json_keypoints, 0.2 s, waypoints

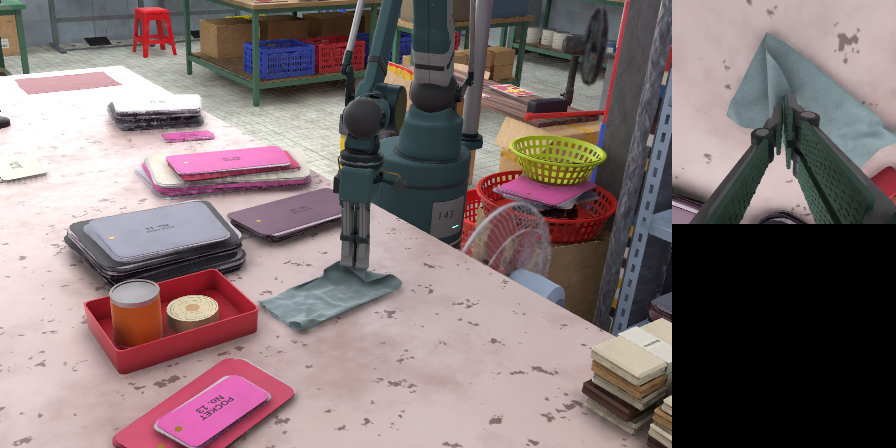R 416 -545 820, 5 -5 -100, 66 -75 7, 2. Camera 1521 -1387 1515, -74 53 -41, 57 82 3
{"arm": {"points": [409.3, -538.7, 939.6, 408.3, -536.4, 819.1, 422.9, -552.8, 820.7]}}

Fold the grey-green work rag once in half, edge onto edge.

{"arm": {"points": [400.6, -533.5, 945.3, 401.8, -534.4, 824.9, 416.5, -547.9, 826.8]}}
